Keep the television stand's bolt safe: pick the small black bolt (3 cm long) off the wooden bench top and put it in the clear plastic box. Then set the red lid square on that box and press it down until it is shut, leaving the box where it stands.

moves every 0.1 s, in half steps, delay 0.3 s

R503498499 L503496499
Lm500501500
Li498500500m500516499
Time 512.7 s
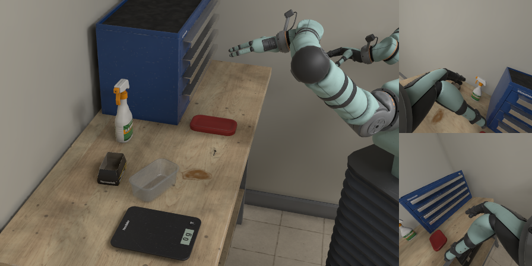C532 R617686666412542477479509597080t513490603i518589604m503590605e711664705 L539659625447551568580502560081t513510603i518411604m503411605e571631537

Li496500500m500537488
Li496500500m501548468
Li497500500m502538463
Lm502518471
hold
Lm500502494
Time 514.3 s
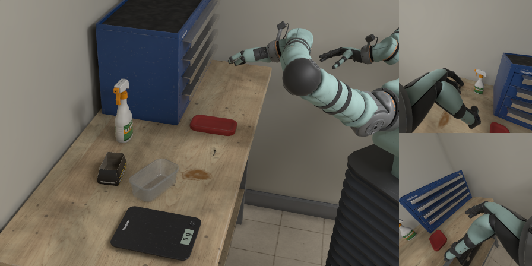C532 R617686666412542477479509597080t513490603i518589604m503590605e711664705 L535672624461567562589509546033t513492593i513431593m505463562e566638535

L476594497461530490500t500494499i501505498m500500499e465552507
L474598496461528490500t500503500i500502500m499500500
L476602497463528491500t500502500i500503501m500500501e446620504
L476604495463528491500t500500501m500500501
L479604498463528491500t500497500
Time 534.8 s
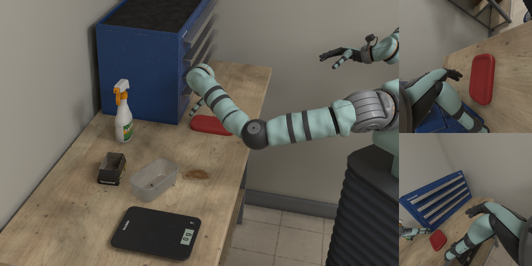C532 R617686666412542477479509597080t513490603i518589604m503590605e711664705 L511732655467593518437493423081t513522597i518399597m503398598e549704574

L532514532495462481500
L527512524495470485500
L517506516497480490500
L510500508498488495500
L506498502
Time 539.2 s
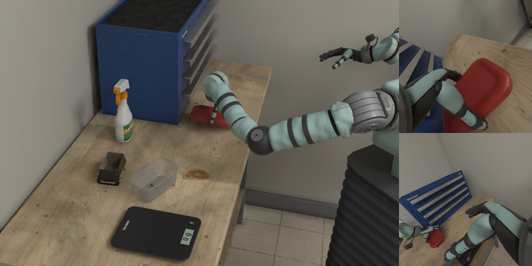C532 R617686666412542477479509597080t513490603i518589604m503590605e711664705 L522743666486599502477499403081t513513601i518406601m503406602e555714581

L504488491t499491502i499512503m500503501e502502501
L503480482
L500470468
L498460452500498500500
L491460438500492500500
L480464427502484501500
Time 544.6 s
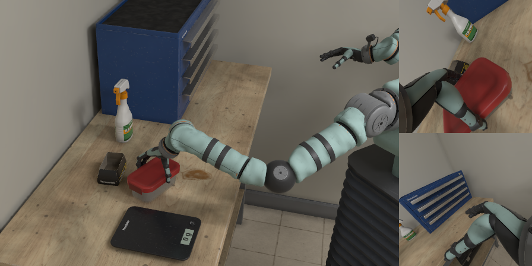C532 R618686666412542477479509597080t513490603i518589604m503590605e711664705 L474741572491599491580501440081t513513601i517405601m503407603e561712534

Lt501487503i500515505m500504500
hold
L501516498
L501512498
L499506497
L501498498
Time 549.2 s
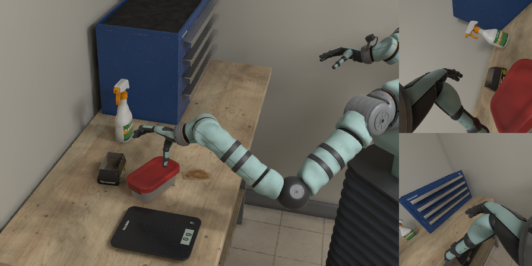C532 R617686666412542477479509597080t513490603i518589604m503590605e711664705 L471715565444582492569542441081t512523597i518399598m504399598e570719525

hold
hold
hold
hold
hold
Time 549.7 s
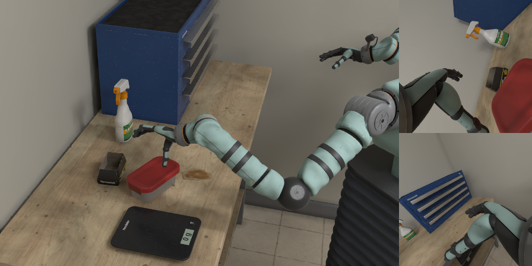C532 R617686666412542477479509597080t513490603i518589604m503590605e711664705 L471715565443582492569542441081t512523597i518399598m504399598e570719525

hold
hold
hold
hold
hold
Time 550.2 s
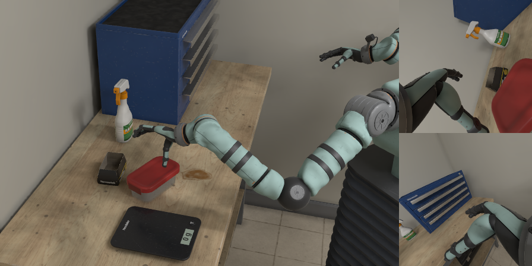C532 R617686666412542477479509597080t513490603i518589604m503590605e711664705 L471715565443582492569542441081t512523597i518399598m504399598e570719525

done
